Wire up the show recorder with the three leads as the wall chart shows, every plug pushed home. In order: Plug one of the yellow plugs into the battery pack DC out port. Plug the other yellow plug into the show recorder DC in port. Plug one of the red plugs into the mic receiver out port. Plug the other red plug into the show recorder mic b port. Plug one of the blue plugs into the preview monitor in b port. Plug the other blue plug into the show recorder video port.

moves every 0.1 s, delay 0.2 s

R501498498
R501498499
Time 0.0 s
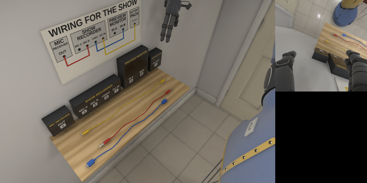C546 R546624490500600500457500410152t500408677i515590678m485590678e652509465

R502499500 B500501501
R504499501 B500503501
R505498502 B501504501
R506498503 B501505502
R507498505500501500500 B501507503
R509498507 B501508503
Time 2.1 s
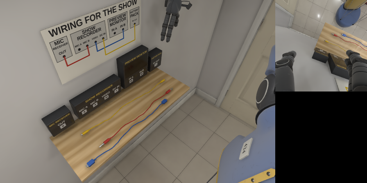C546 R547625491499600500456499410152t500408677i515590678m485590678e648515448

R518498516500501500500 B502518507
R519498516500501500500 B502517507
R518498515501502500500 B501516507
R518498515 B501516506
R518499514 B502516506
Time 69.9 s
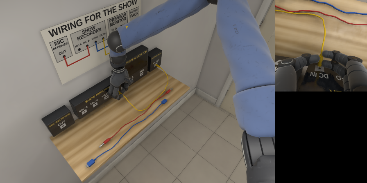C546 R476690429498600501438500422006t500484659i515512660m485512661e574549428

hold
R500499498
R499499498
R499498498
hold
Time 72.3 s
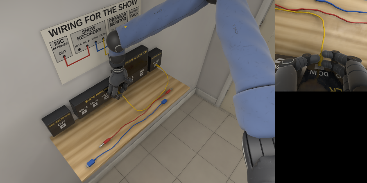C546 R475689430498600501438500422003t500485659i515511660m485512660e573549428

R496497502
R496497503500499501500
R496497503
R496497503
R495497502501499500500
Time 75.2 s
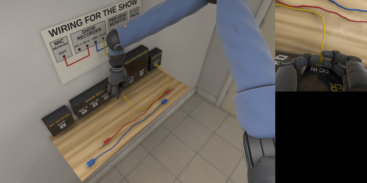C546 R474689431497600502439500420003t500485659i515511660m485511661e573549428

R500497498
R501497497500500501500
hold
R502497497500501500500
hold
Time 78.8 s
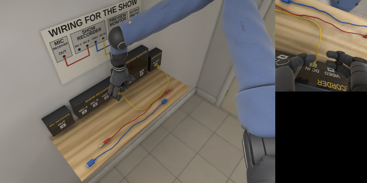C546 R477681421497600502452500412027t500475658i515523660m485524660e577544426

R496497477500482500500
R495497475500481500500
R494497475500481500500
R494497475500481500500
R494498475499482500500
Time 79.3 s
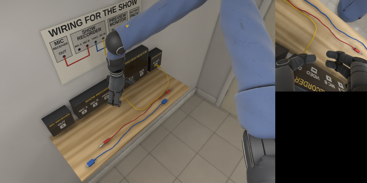C546 R474680409496600501483501402027t500475658i515523660m485524660e572539423

R495499476499483500500
R496501477500483500500
R496503477500484500500
R496505477499485500500
R496506477499485501500
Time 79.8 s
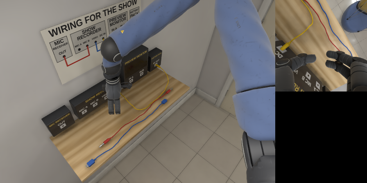C546 R471681397497600500515501401027t500475658i515523660m485524660e564535419

R496509479500485501500
R496510480500486500500
R496511480500487500500
R496511480499487500500
R496511481499487500500
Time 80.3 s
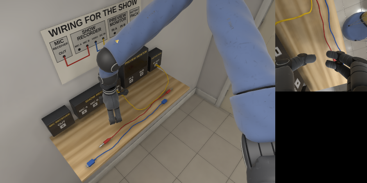C546 R469687386497600499540500408027t500475658i515523660m485524660e554535417

R496511482500488501500
R497511483500490501500
R497510484500490501500
R497510485500491500500
R498510486500492500500
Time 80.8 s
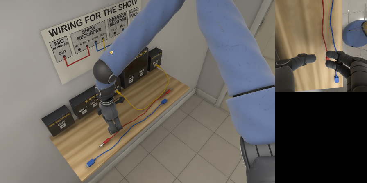C546 R466693378497600498559500419027t500475658i515523660m485524660e544536414

R498509487500493500500
R498508488499493501500
R499507490499494501500
R500507492500494500500
R499505492500495500500
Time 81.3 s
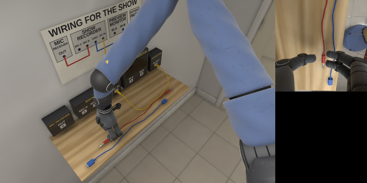C546 R465699372497600497569500428027t500475658i515523660m485524660e537537412

R498505491500495500500
R498504492500495500500
R498504493500496500500
R499503495
hold
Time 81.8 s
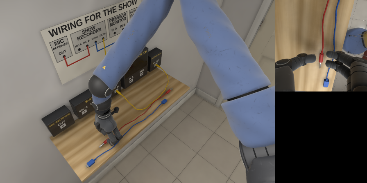C546 R464702368498600497575500434027t500475658i515523660m485524660e532538410

hold
hold
R501499499
R501501499
R500504498500500501500
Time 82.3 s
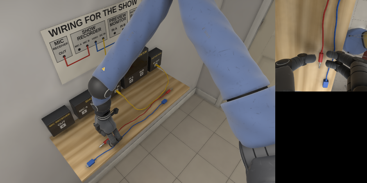C546 R464703368498600497576500434027t500475658i515523660m485524660e531539410

R500505498
R501506498
R501506498
R500506498
R500505499
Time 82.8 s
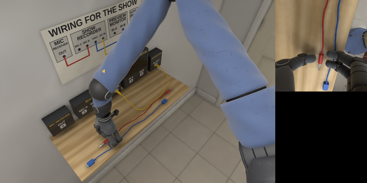C546 R464706367497600497576500434027t500475658i515523660m485524660e530541411

R500503499
R501502499
hold
hold
hold
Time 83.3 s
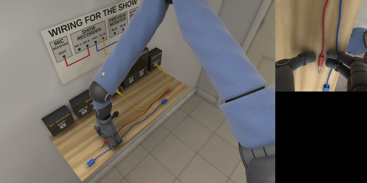C546 R463709367497600497576500434026t500475658i515523660m485524660e528542411

hold
Rt500505500i500496500m500496500
Rt500506500i500495500m500495500
R501499499m500495500
Rt500504500i500495500m500495500
Ri500495500m500495500
Rt500503500m500495500
Rt500503500i500495500m500495500
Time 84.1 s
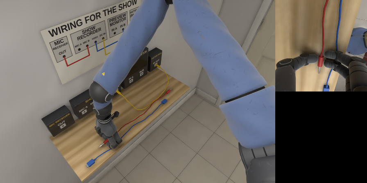C546 R463709367497600497576500434014t500481659i515517660m485518660e528543411

Rt500499500i500496501m500499500
Ri500495501
Rt500502499i500499500m500498499
Rt500505498i500499498m500496498
Rt500507497i500498498m500494498
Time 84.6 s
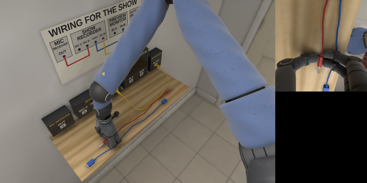C546 R464709367497600497576500434010t500481659i515512661m485515661e528542411

hold
hold
hold
hold
hold
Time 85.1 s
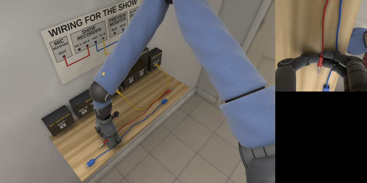C546 R463709367497600497576500434007t500483658i515512660m485514661e528543411

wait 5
R501499499
hold
hold
R501497499t500508496i500494497m500493496
R501494499t500511494i500492496m500490495
R501492498
R500491498i500492496
R500492498
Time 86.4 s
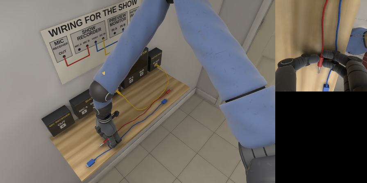C546 R464707367497600497576500434006t500484658i515512660m485513660e529542411

R500492499
R501492499
R501493499
R501495499
hold
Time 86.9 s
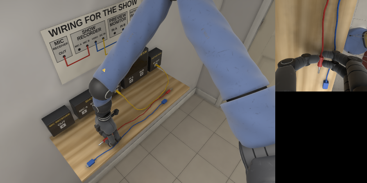C546 R464704367497600497576500434006t500484658i515512660m485513660e531539411

hold
hold
R498498496e499506503
R495496493e498509504
R492495492e497511505
R491494491e496510503
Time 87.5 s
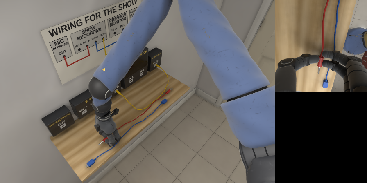C546 R463703367497600497576500434006t500484658i515512660m485513660e531541411

R490494491e492505499
R488493490e489501495
R485492489e487499493
R486493488
R484490487500501500500
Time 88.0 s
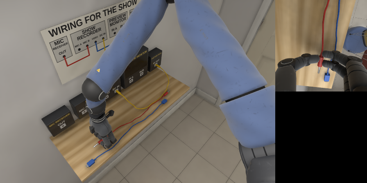C546 R457701362497600497576500434006t500484658i515512660m485513660e526541410

R482488486e490506497
R480487486500501500500e492512502
R480486486500502500500e490507498
R478483486
R477482485500502501500
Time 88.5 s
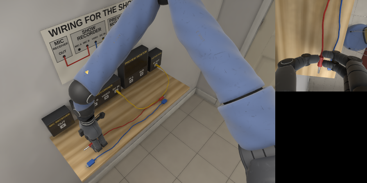C546 R447696356498600497574500433006t500484658i515512660m485513660e521542407

R477481485500503501500e488499491
R478480487500503500500e490509499
R478478488500504500500e490508498
R478477490500505500500e490499492
R479476490500506500500e490493488
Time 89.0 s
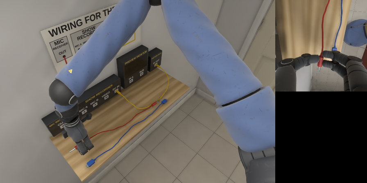C546 R435686349497600497571500430006t500484658i515512660m485513660e515541402

R479475491500508500500e491493489
R481475493500509500500e492494490
R482475495501509500500e494494491
R483476495501509501500e494494491
R484477495500509501500
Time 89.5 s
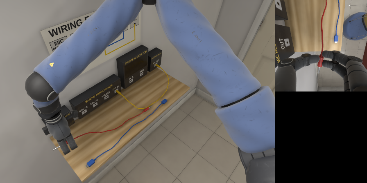C546 R424674345497600498561500421006t500484658i515512660m485513660e511537396

R486478496500508500500
R488479497500507500500e495500495
R490481497500507500500e496504499
R492485499500507500500e496506501
R493486499500506500500e495505500
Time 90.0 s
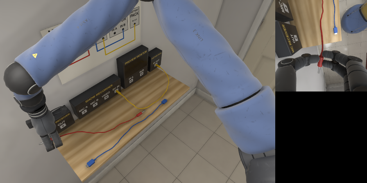C546 R416663344496600498548500412006t500484658i515512660m485513660e509534393

R495488498500504500500e496504500
R495488498501504500500e496504499
R496489499501504500500e496504499
R498493499
hold
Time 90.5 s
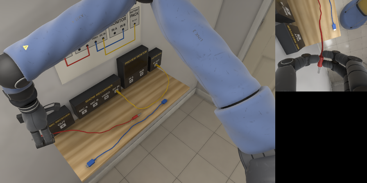C546 R412657344496600499539500408006t500484658i515512660m485513660e508535393

hold
hold
R500495499500502500500
R499493499500503500500
R499491500500504500500
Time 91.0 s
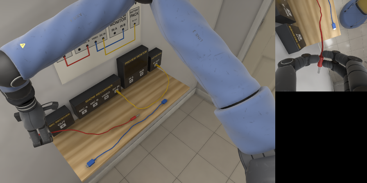C546 R411656344496600499538500407006t500484658i515512660m485513660e508535393

R499491501500505500500
R499490502500505500500
R499490503500506500500
R499491503500506500500
R500492503500507500500
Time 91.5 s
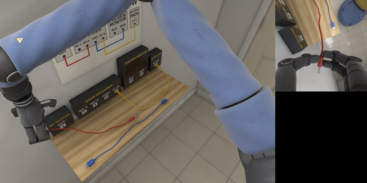C546 R410652346496600499529500404006t500484658i515512660m485513660e509534392

R500492504500509500500
R499493504501510500500
R500494504501511500500
R501496505500512499500e499507505
R504499506500514500500
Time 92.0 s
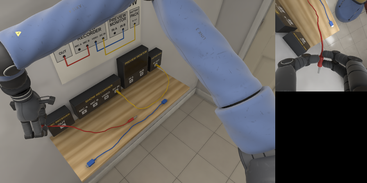C546 R410648348496600500513500401006t500484658i515512660m485513660e510533393

R506505506500515500500
R509511507500517500500
R510516509500518500500
R512522511500518500500
R513526512500518499500
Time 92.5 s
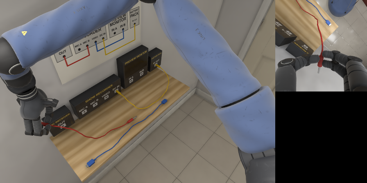C546 R413653353496600501483500401006t500484658i515512660m485513660e512538398

R513528512500517499500e502524517
R512527510500515500500
R510526508500513500500
R507523506500512500500
R505521505500510500500
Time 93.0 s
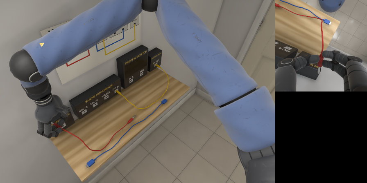C546 R418668359498600501456500410006t500484658i515512660m485513660e513547405

R505521504500508500500
R505519503500507500500
R505518502500506500500
R504515503501505501500e499515506
R503513503501504501500
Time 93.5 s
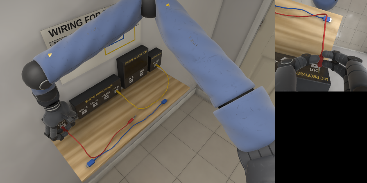C546 R421680362498600501442500418006t500484658i515512660m485513660e513553408

R503512502500504500500
R502511501500503500500
R501509500500502500500
R501508500500502500500
R502507501500502500500
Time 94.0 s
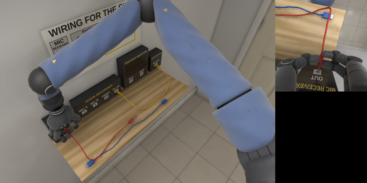C546 R421687364498600502437500422006t500484658i515512660m485513660e512558409

R502506501
R501502500500501501500
hold
hold
R501498498
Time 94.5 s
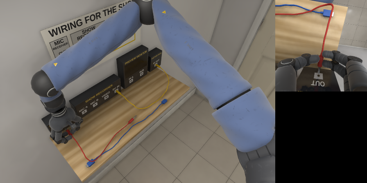C546 R422690364498600502435500424006t500484658i515512660m485513660e512560410

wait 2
R500498499
R499497499
R498497499
hold
R499498500
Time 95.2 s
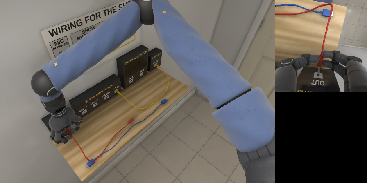C546 R421689364498600502435500424006t500484658i515512660m485513660e512559409

hold
R500498500
hold
hold
hold
R500499500
